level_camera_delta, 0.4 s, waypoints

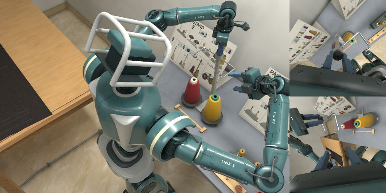R 303 848 741, -51 57 65, 35 82 -44, 55. L 290 881 960, 0 100 0, -33 0 -94, 28. Base. Camera 1271, -5 78 63, 100 6 0

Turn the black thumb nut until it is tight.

R500500500500500500500 L500500499498601499488 B500500500
